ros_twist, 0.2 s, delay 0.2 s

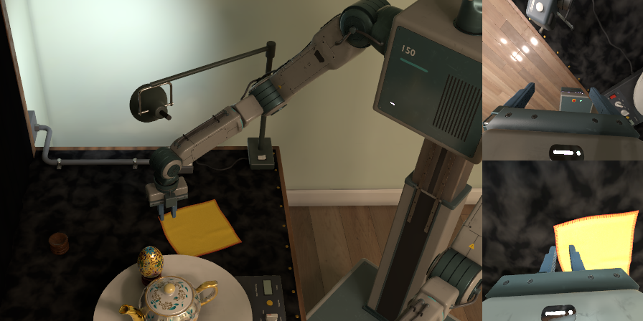R 459 -549 54, 0 0 -100, -88 47 0, 25. L 724 239 237, 0 0 -100, 0 -100 0, 110. Camera 1374 432 1543, -57 -45 -69, -66 75 6

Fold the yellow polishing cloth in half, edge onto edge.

right_twist: {linear: {x: 0.000, y: -0.002, z: 0.000}, angular: {x: 0.00, y: 0.00, z: 0.00}}
right_gripper: {position: 0.025}
left_twist: {linear: {x: 0.000, y: 0.000, z: 0.000}, angular: {x: 0.00, y: 0.00, z: 0.00}}
left_gripper: {position: 0.110}
